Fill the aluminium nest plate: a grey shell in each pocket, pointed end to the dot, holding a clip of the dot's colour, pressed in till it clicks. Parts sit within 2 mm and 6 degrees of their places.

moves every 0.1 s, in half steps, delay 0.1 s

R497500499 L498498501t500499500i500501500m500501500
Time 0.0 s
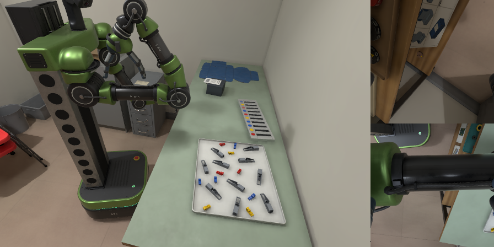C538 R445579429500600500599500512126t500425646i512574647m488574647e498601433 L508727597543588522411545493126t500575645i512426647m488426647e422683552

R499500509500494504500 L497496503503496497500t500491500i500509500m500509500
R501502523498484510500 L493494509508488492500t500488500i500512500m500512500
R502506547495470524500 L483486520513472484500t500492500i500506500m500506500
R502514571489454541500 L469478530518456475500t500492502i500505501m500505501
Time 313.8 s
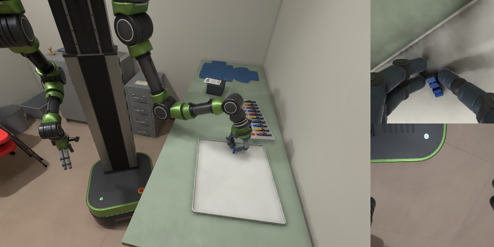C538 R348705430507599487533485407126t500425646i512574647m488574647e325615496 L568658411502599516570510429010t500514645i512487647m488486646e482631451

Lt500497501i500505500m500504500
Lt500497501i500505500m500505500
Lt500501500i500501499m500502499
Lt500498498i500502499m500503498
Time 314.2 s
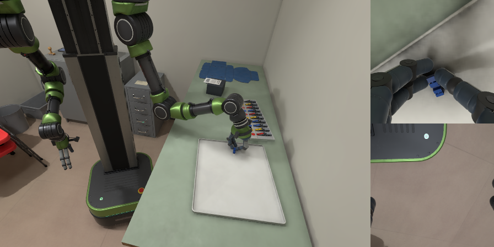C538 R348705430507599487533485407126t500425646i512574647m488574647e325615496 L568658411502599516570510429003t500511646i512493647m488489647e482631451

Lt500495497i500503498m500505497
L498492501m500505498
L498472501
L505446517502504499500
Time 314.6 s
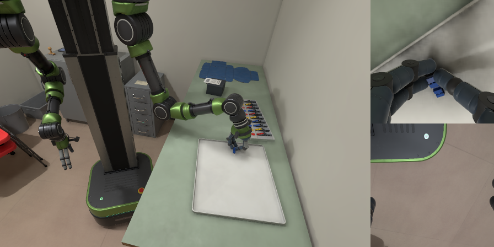C538 R348705430507599487533485407126t500425646i512574647m488574647e325615496 L568658412502599516570510429000t500510644i512496645m488490646e482631451

L518424549506514498500t500497499
L531418584512528497500m500506498
L544426614516542496500
L551442630519550494500
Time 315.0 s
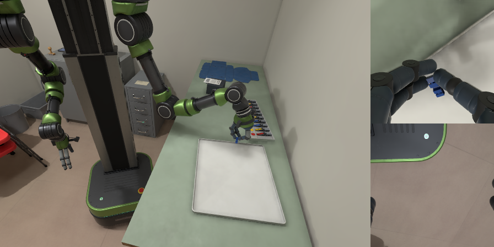C538 R348705430507599487533485407126t500425646i512574647m488574647e325615496 L572646420505598519562512423000t500510644i512496645m488489647e486630451

L555456640520554491500
L554464642521554489500
L555472644521554487500
L555478646518554486500
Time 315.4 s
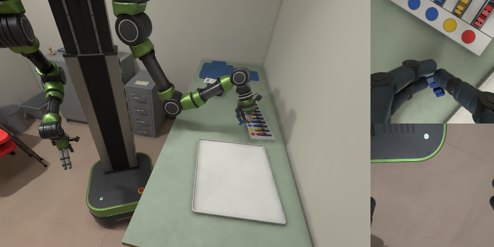C538 R348705430507599487533485407126t500425646i512574647m488574647e325615497 L581638444517595527537519409000t500510644i512496645m488490647e493628457

L556484648518554486500
L555490650517554484500
L555496650516554482500
L555500650514552481500
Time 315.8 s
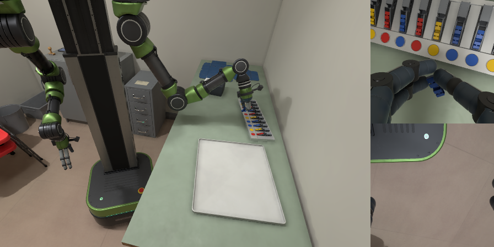C538 R348705430507599487533485407126t500425646i512574647m488574647e326615497 L592636469534590528509527404000t500510644i512496645m488490647e497626466

L554506649513552479500
L554514649512552477500
L554522647510554478500
L552532639509552481500
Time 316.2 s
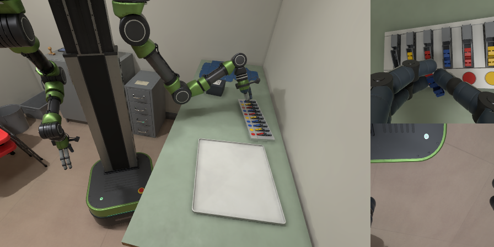C538 R348705430507599487533485407126t500425646i512574647m488574647e326615497 L602638495552583521483534408000t500510644i512496645m488490647e500623477

L546544624507546482500
L534548594505534485500
L521544559
L510532528
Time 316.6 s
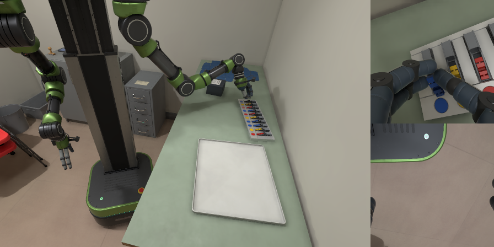C538 R349705430507599486533485407126t500425646i512574647m488574647e326615497 L610645514563577509464539415000t500510644i512496645m488490647e504618489

L502518510
hold
hold
hold
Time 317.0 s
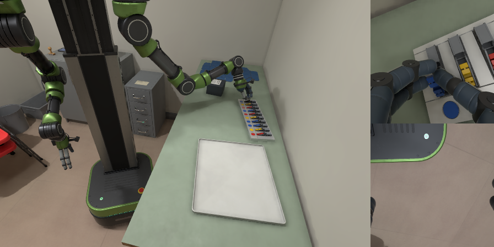C538 R348705430507599486533485407126t500425646i512574647m488574647e326615497 L610648517564576508463540416000t500510644i512496645m488490647e505617491

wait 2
L498498496
hold
L498498496
hold
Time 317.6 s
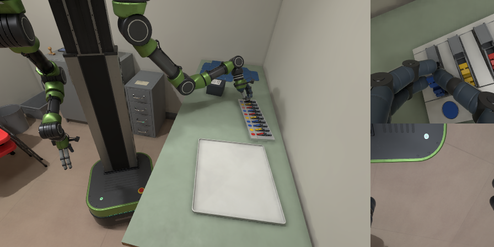C538 R348705430507599486533485407126t500425646i512574647m488574647e326615497 L611648517564576508463540416000t500510644i512496645m488490647e505617491

hold
L499500494520490500500
L500502489534482499500
L499506487532484499500
L499508492519490498500
